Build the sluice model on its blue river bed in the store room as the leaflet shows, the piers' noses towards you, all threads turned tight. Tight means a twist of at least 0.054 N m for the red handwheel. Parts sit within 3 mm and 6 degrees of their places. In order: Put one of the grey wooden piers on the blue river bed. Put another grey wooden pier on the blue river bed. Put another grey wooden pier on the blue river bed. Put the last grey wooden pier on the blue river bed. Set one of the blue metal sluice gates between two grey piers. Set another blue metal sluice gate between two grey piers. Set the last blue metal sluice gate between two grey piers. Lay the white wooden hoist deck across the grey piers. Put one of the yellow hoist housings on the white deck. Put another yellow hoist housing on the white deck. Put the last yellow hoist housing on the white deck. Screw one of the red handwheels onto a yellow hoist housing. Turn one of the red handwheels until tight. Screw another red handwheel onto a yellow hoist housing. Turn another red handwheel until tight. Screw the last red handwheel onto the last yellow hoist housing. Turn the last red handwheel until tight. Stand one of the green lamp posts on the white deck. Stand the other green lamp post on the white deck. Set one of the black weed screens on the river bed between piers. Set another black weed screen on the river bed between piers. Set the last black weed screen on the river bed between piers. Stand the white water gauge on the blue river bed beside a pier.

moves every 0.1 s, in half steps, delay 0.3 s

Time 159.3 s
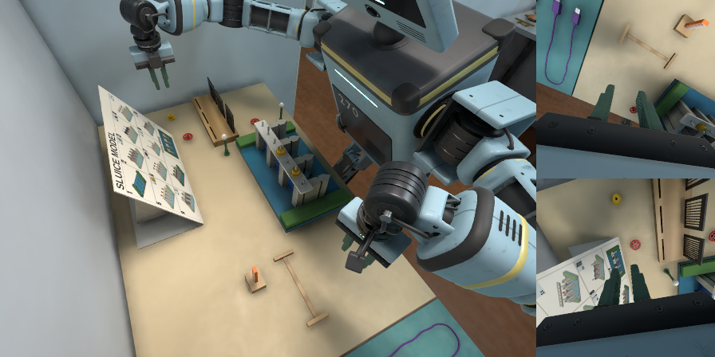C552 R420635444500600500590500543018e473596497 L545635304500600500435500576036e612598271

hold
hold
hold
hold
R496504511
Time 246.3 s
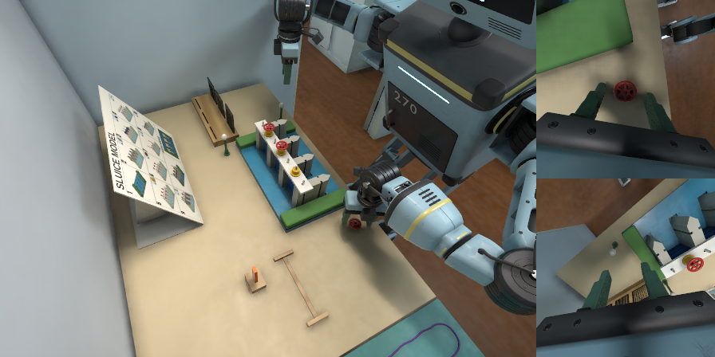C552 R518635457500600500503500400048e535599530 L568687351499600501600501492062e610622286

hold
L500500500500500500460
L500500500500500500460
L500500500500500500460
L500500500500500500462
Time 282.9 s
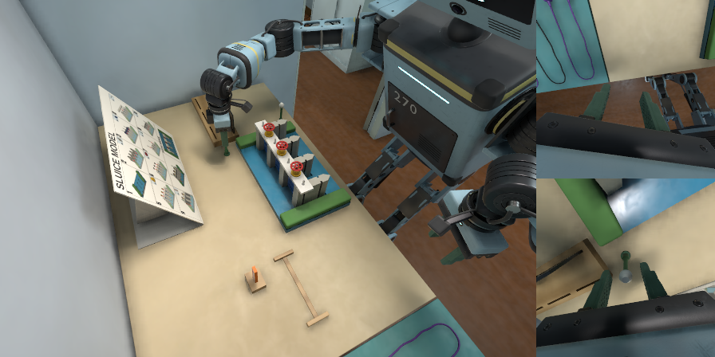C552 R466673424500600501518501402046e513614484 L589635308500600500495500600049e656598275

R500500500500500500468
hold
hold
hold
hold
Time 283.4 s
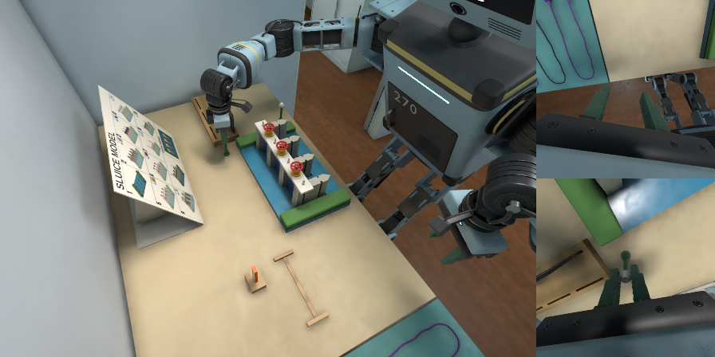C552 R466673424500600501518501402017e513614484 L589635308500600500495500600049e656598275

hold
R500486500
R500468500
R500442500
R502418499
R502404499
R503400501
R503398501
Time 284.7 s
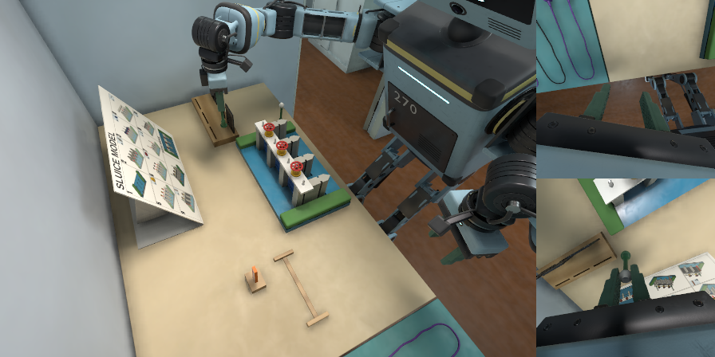C552 R467637424499600501518501402017e512599484 L589635308500600500495500600049e656598275

R595498518e516496556
R594504516
R579508512
R559516510
R535520505
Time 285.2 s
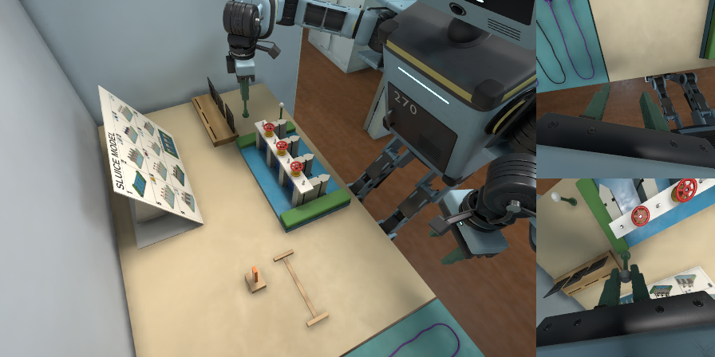C552 R488631427499600501518501402017e515594495 L589635308500600500495500600049e656598275

R514524503
R504516500
hold
hold
R499504498
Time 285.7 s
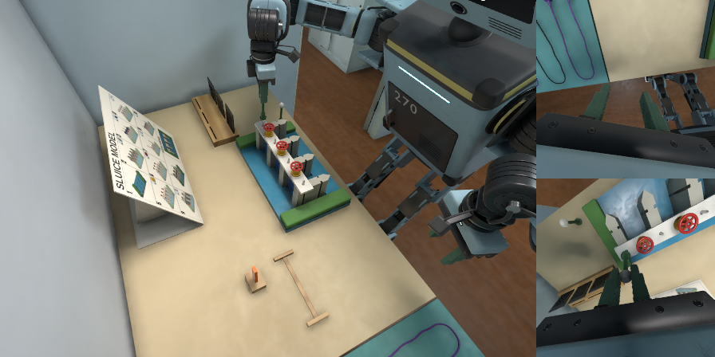C552 R499636429500600501518501402017e517596502 L589635308500600500495500600049e656598275

R499508498
R499510498
R499508498
hold
R500502500
hold
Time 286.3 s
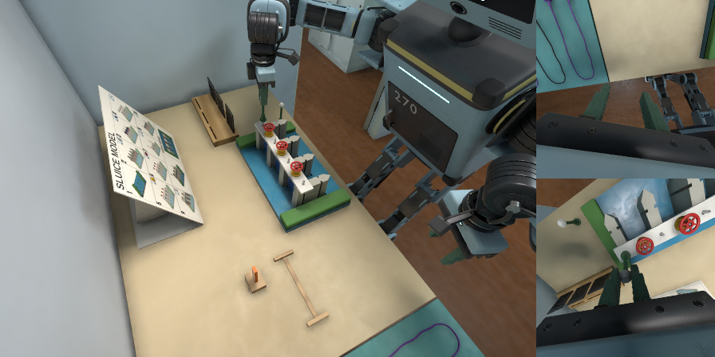C552 R499637429500600501518501402017e517597502 L589635308500600500495500600049e656598275

hold
R500502500
R500506500
R500508500
R500508500
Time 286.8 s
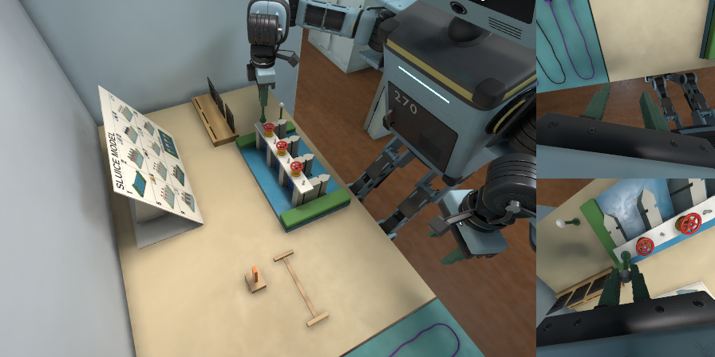C552 R499638429500600501518501402017e517597502 L589635308500600500495500600049e656598275

hold
R500502500
hold
hold
R500508500
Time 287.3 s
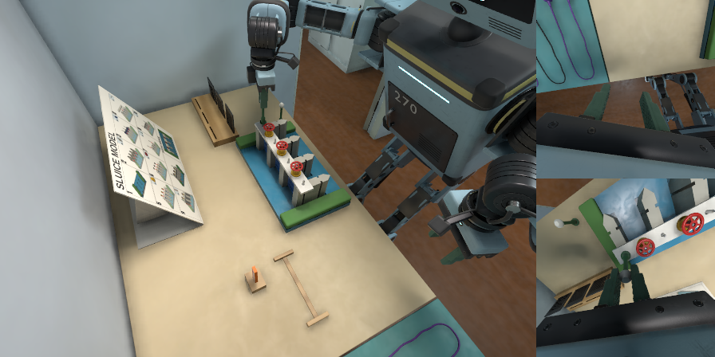C552 R499640429500600501518501402017e517598502 L589635308500600500495500600049e656598275

R500516500
R498516501
R500514500
hold
R500502500
hold
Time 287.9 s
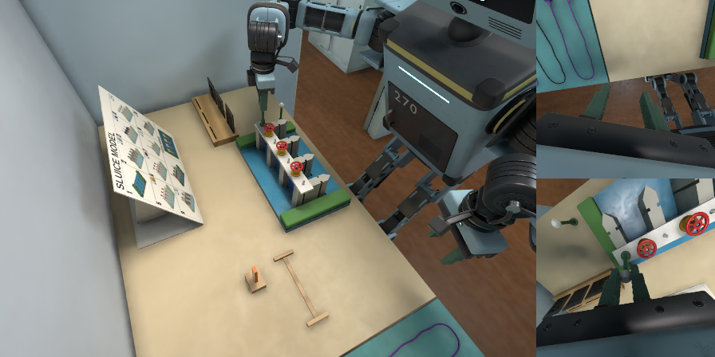C552 R499643429500600501518501402017e517599502 L589635308500600500495500600049e656598275

hold
R500500500500500500517
hold
hold
hold
hold
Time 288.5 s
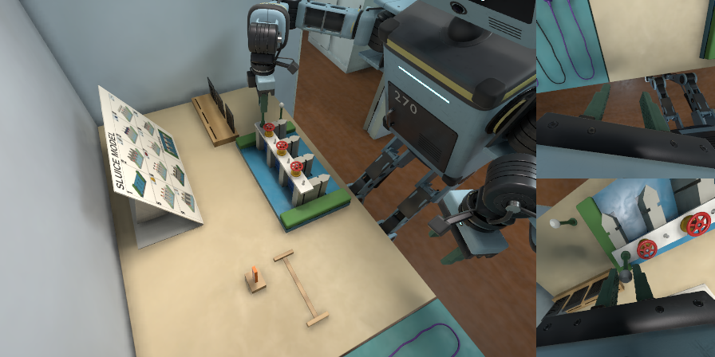C552 R499643429500600501518501402030e517600502 L589635308500600500495500600049e656598275

hold
R500486500
R500468500
R503448501
R509440507
R524454520
R539474535e517486539
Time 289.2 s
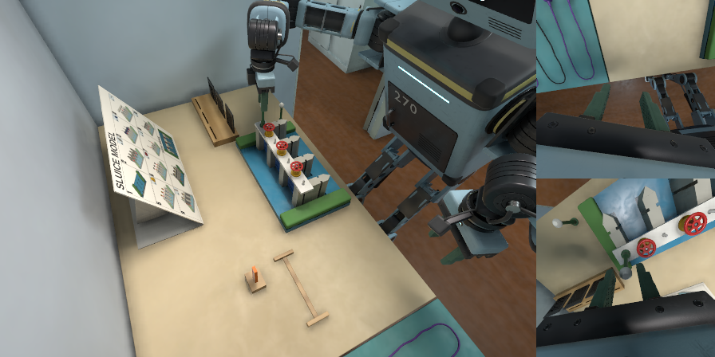C552 R499640429500600501518501402034e517598502 L589635308500600500495500600049e656598275

R551490559e528494560
R559500577e539506577
R552504591e552508586
R538506599500498500508e565506590
R520504598e569508586
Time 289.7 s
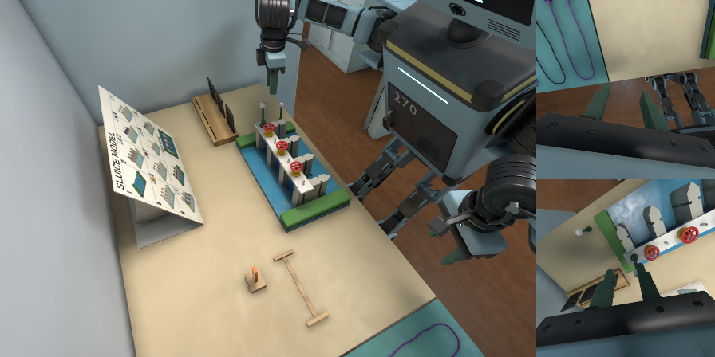C552 R507630437500600501518501402034e521594510 L589636308501600501495500600049e656598275

R508508590502500499507e565514570
R502524566
R499544538
R496570517
R498592505
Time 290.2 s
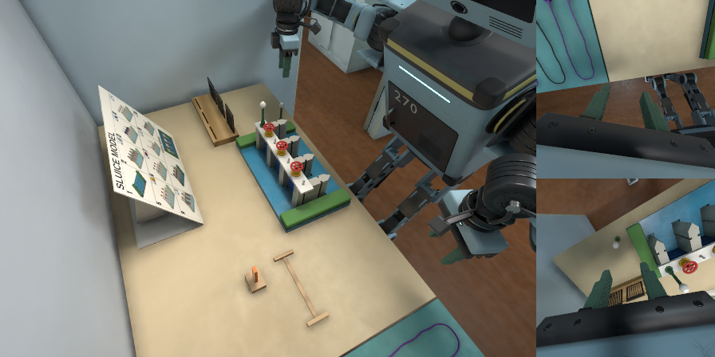C552 R516631462499600501519501402046e538597533 L589636308500600501495500600049e656598275

R498598501
R498594501
R500572500
R500544500
R499518498
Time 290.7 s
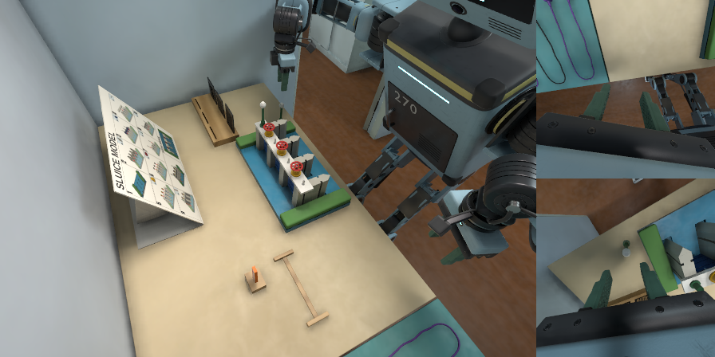C552 R516651467500600501519501402046e544602538 L589635308500600500495500600049e656598275

hold
R500500500
hold
R500502500
R504510498
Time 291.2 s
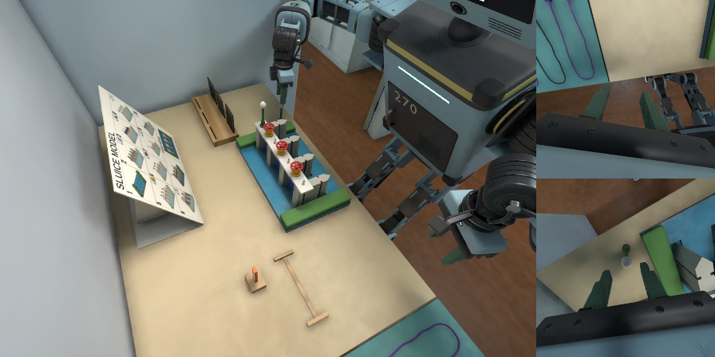C552 R516662467500600501519501402046e545604538 L589635308500600500495500600049e656598275

R506522498
R504536498
R502546499
R503540501
R500526500
R500512500
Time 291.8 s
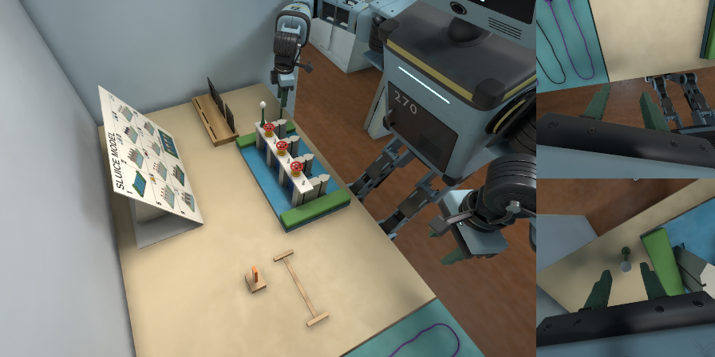C552 R517667467500600501519501402046e544605538 L589635308500600500495500600049e656598275

hold
hold
R500498500500500500460
R500498500500500500460
R500500500500500500463
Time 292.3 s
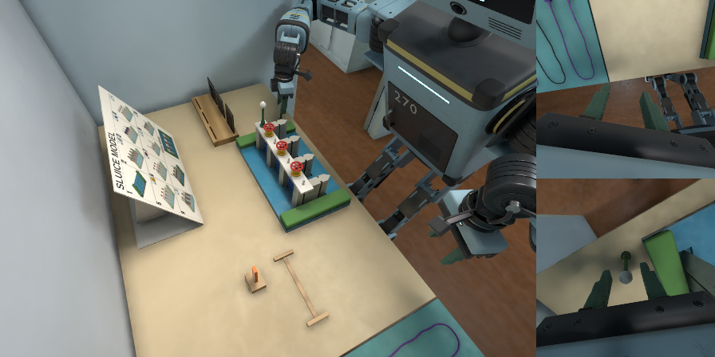C552 R518673467500600501519501402046e544606538 L589635308500600500495500600049e656598275

hold
hold
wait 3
R500486500
R500468500
R500440500
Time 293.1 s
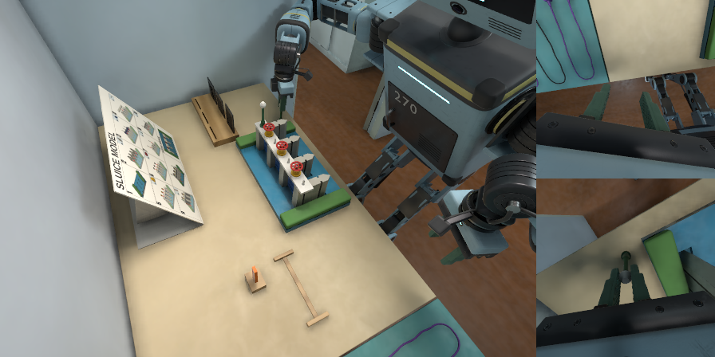C552 R518673467500600501519501402017e544606538 L589635308500600500495500600049e656598275

R500416500
R502400499499500498500
R502394499
R503394501
R503398497e486476487 Le499500498
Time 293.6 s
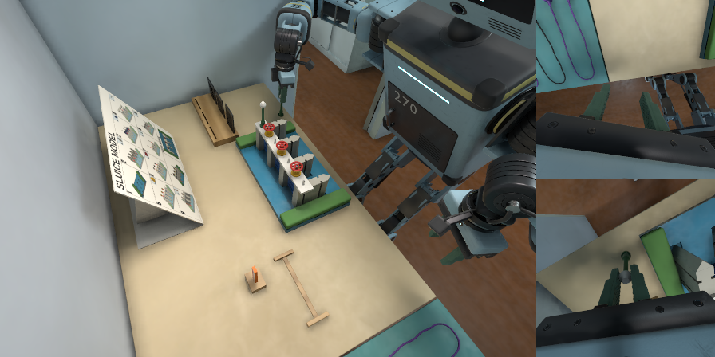C552 R517661467499600501519501402017e545604539 L589635308500600500495500600049e656598275

R504412483e472476480
R505430467e460476467
R509456444
R509476420
R511492404
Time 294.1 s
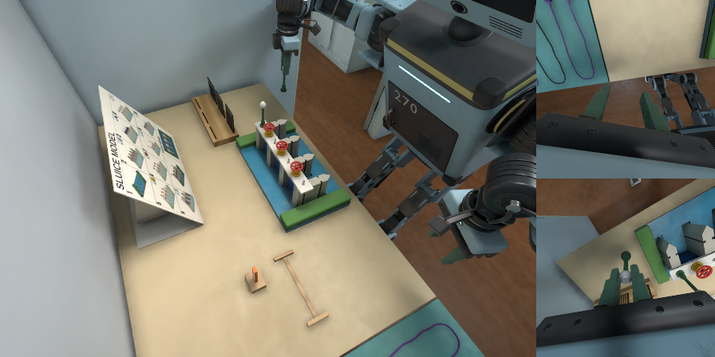C552 R518633466500600500519500402017e541598536 L589635308500600500495500600049e656598275

R512500397
R515502393498500501500
R515502393e451482401
R513500394e459482400
R513500394e467484397
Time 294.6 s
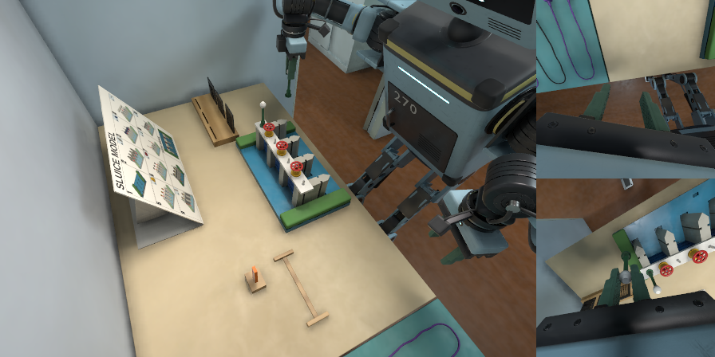C552 R520626444500600501519501402017e525593517 L589635308500600500495500600049e656598275

R514502396
R514502396
R514500396
R515500393
R513500394
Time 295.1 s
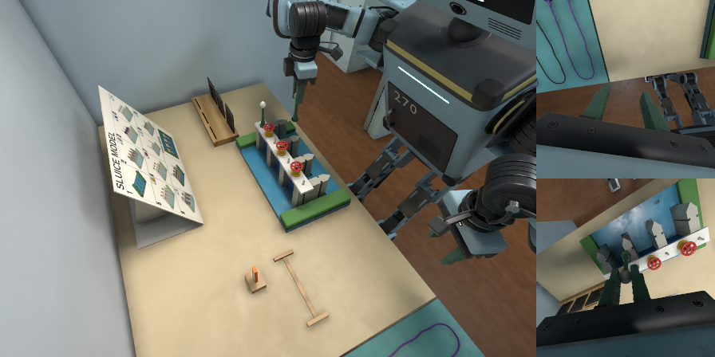C552 R524627414500600501519501402017e514589488 L589635308500600500495500600049e656598275

R514502396
R513502399
R513506408
R510518428
R505532450
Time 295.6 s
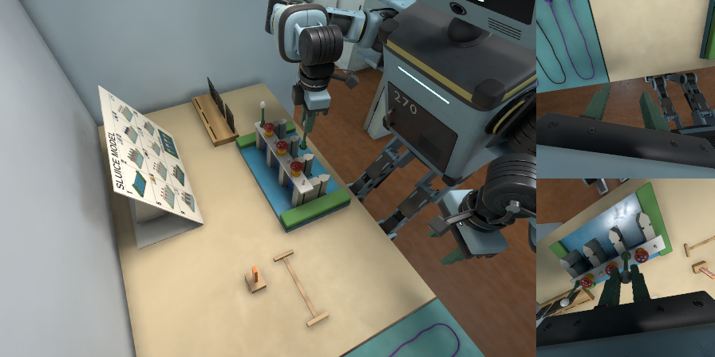C552 R528627385500600501519501402017e513587458 L589635308500600500495500600049e656598275

R501536476
R499532492
R499520498
hold
hold
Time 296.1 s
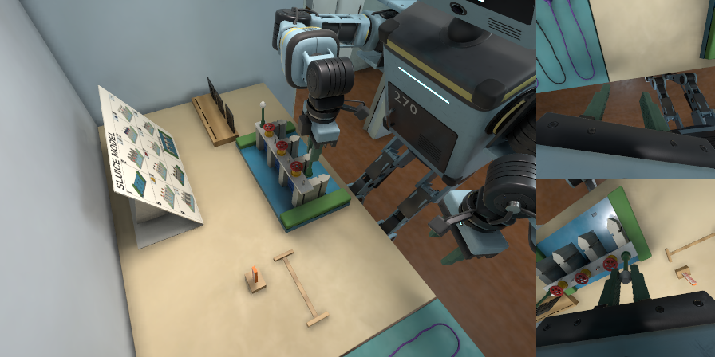C552 R530633368500600501519501402017e517589442 L589635308500600500495500600049e656598275

hold
R494504502
R488510503
R487512501502500499500
R492512501
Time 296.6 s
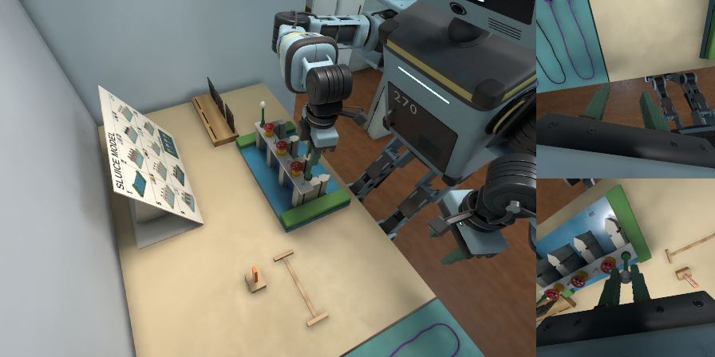C552 R530636368499600500519500402017e517591442 L589635308500600500495500600049e656598275

R497508499501500502500
hold
hold
hold
R500502500
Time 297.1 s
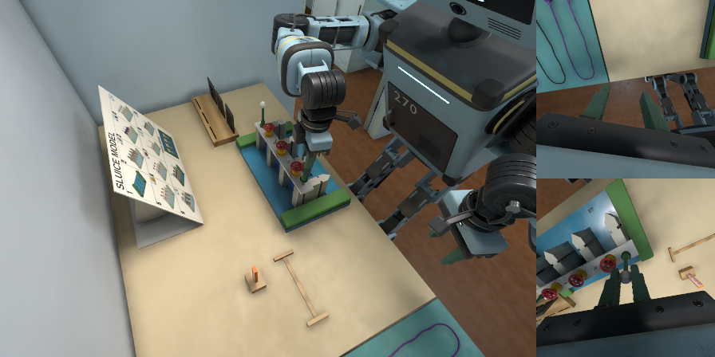C552 R527638368499600501519501402017e517592443 L589635308500600500495500600049e656598275

R500506500
R500508500
R500508500
hold
hold
hold
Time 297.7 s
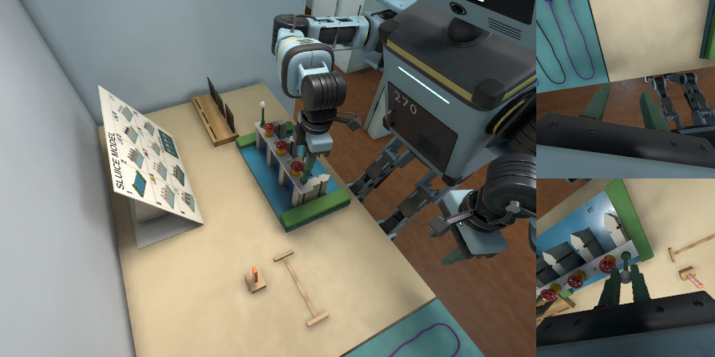C552 R527639368499600501519501402017e517593443 L589635308500600500495500600049e656598275

R498510501
R498518501
R500520500
R500514500
R500508500
hold
